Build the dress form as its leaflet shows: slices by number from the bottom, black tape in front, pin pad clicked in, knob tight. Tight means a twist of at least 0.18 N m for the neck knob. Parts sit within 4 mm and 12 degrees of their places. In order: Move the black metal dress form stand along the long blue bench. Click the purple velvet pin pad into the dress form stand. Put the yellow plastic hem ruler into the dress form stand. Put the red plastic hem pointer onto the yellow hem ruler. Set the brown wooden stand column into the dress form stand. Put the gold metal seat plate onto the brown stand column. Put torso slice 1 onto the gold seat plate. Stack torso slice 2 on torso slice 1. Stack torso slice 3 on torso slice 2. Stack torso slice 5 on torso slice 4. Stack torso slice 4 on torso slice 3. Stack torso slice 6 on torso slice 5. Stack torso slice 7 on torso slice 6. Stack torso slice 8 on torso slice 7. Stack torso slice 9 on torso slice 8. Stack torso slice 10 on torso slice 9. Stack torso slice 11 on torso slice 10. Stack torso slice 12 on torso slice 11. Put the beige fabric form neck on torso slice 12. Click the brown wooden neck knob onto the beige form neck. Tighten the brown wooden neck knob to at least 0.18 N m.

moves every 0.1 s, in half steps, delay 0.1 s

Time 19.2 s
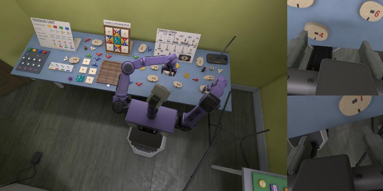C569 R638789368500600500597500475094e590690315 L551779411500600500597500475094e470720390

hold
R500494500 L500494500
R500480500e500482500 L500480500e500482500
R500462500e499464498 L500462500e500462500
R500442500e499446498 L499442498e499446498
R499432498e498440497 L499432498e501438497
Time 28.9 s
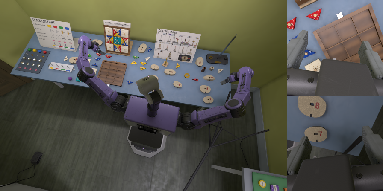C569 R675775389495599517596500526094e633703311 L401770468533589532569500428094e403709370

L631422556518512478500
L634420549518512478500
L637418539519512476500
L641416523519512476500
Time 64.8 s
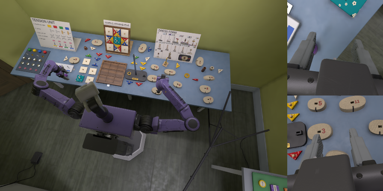C569 R539773401512571570598500483050e576733291 L309815424520598506526501403066e321723350

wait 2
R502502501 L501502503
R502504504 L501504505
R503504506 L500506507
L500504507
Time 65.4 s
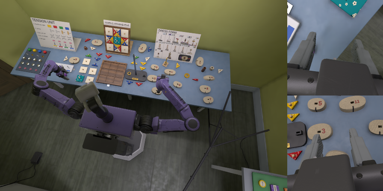C569 R539773401512571570598500483050e576733291 L309816424520598506526501404066e321723350

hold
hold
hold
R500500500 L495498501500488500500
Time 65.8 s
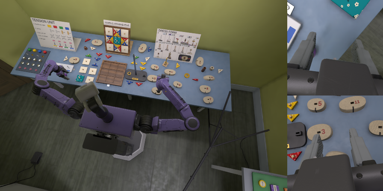C569 R539774402512571569598500483050e576732292 L309816425520598506526501404066e322724351

L486500504500476500500
L480500507500462500500
L474500508500454500500
L472500509500450500500
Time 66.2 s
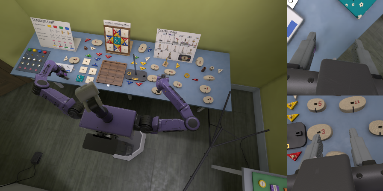C569 R539774402512571569598500483050e576732292 L307816426519598508538501407066e322724351

L470500508500448500500
L472500509500446500500
L470500508499446502500
L472500509500446500500
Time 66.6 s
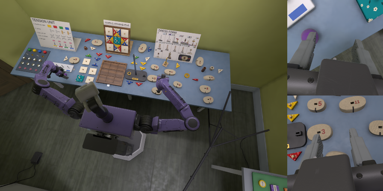C569 R539774402512571570598500483050e576732292 L302816427516598513562500421066e323723352

L470500508500448500500
L470500508500448500500
L468500507500448500500
L468500507500448500500
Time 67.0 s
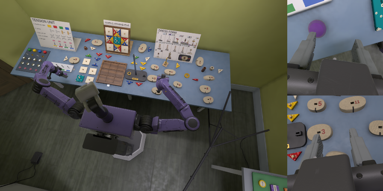C569 R539774402512571570598500483050e576732292 L298816428512598517581500442066e324722353

L471500506500448500500
L474500505500452500500
L478500506500458500500
L484500504
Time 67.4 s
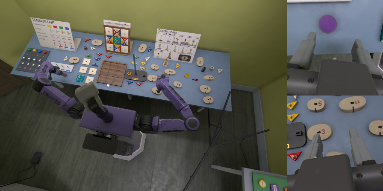C569 R539774402512571570598500483050e576732292 L294816429508598519593500463066e325721355

hold
L496500500499494502500
hold
hold
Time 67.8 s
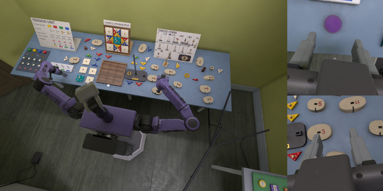C569 R539774402512571570598500483050e576732292 L292817429505598520597500474066e326721356

L500500500500500500500
hold
L500500500
L501504503
L502520517
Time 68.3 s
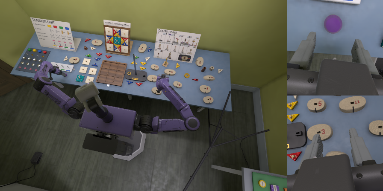C569 R539774402512571570598500483050e576732292 L292817429505598520597500474066e326721356

L501540533
L500556539
L499562537
L499562522
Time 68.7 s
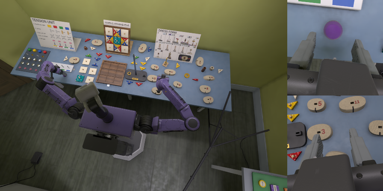C569 R539774401512571570598500483050e576732292 L292821433505598519597500474066e327726360

L498556511
L501540503
hold
hold
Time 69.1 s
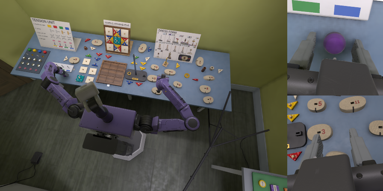C569 R539774402512571570598500483050e576732292 L292830436505598519597500474066e329734364

hold
L500500500
L500500500500500500460
L500500500500500500460
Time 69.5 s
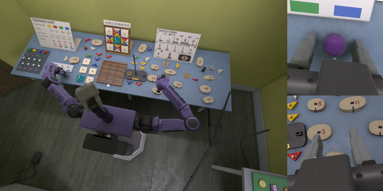C569 R539774402512571570598500483050e576732292 L292831436505598520597500474066e329735364

L500500500500500500460
L500500500500500500461
L500496500
L500476500
L500454500
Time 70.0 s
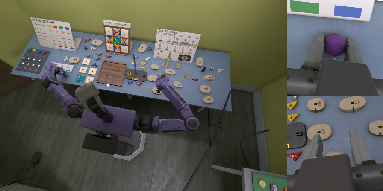C569 R539774402512571570598500483050e576732292 L292831436505598520597500474038e329735364

L500436500
L500432500
L500450500
L500470500
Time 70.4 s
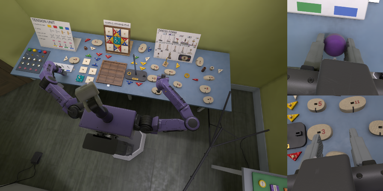C569 R539774402513571570598500483050e576732292 L292825436505598520597500474038e328729362

hold
hold
hold
hold
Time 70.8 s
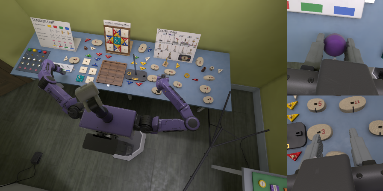C569 R539774402512571569598500483050e576732292 L291820436505598520597500474038e328727362

L534496497500506500500
L568492495500514500500
L610488495500522500500e509438484
L634484493500526500500
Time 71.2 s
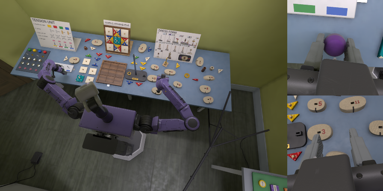C569 R539774402513571570598500483050e576732292 L297819436506598520596500471038e328725361

L648482489500528500500
L652480489500530500500
L653480487498530499500
L655482488498530499500
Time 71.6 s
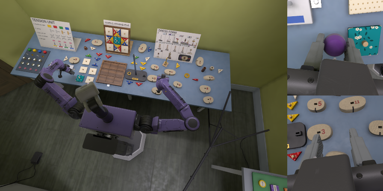C569 R539774402513571569598500483050e576732292 L319816435508598519590501457038e332714359

L655482488498530499500
L654482490498530499500
L653480492498530499500
L651482491498530499500
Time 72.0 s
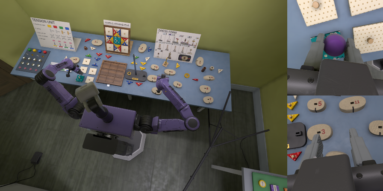C569 R539774402513571569598500483050e576732292 L342814434511598517583501444038e339705361

L654482490501530498500
L654484490501530498500
L654482490501530498500
L652482489498532499500
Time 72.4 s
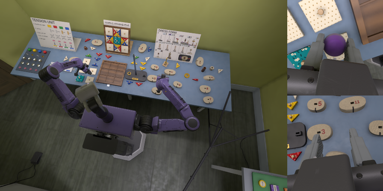C569 R539774402513571569598500483050e576732292 L365811433513598515573501431038e348700364

L652482489498532499500
L653482487498530499500
L652482489500530500500e565490519
L652480489500530500500
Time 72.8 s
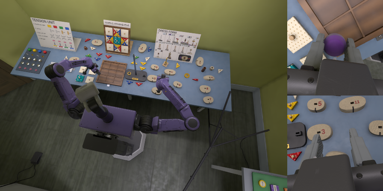C569 R539774402513571569598500483050e576732292 L389808432515598512561500420038e359697367

L652482489500530500500
L652482489501530498500
L651484491499530497500
L652490494501528498500
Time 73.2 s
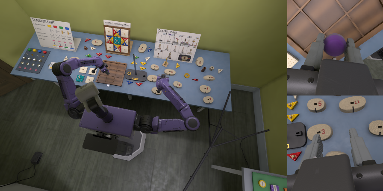C569 R539774402513571569598500483050e576732292 L409806431516598510549501413038e370696371

L651502503500524500500
L648516512500518500500
L644532524
L636546533
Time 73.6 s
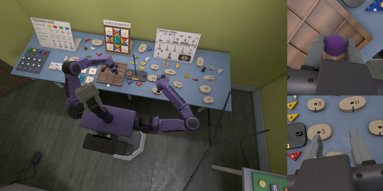C569 R539774401513571569598500483050e576732292 L432805431517598507537501407038e383699375

L620552536501502498500
L605554534
L587552530
L571550525
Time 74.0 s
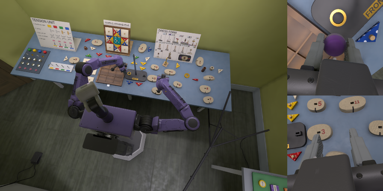C569 R539774402513571569598500483050e576732292 L453814437518598506534500406038e397710380

L548536517
L526522511
hold
hold
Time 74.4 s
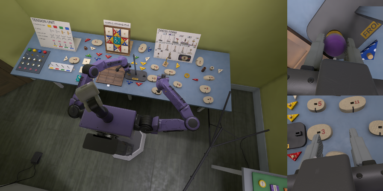C569 R539774402512571569598500483050e576732292 L461819439518598507534500406038e405720382

hold
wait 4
L497500501
hold
hold
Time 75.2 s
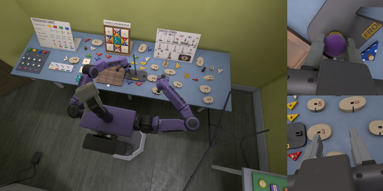C569 R539774402512571570598500483050e576732292 L461819440518598507534500406038e405720382

hold
L499514497
L499526495499500502500
L500536493
L500538496
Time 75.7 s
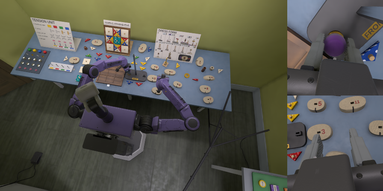C569 R539774402512571570598500483050e576732292 L461821439518598507534500406038e405721382

L499534497
L500530500
L498522499
hold
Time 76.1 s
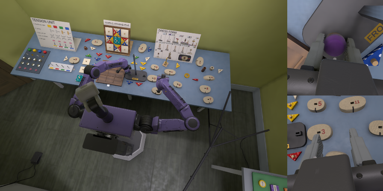C569 R539774402512571570598500483050e576732292 L461826439518598507534500406038e406724383

hold
hold
L500504500
L500500500
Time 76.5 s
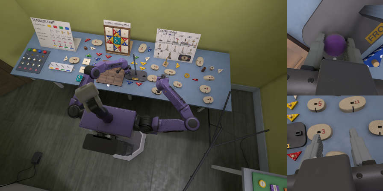C569 R539774401512571570598500483050e576732292 L461827439518598507534501406038e406725383

L500498500
hold
hold
hold
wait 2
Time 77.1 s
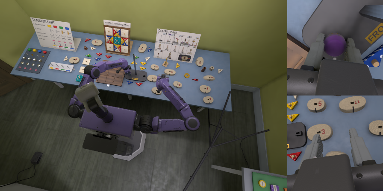C569 R539774402512571570598500483050e576732292 L461827439518598507534501406038e406724383

L500496500
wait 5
L501500498
L501504498
hold
hold
hold
L501506498498500499520
hold
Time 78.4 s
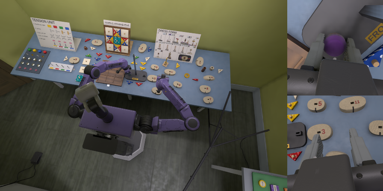C569 R539774401512571570598500483050e576732292 L461827439518598507534501406038e406724383

hold
hold
R499500502499500502486 L497494498
R496510507491506504500 L489468496
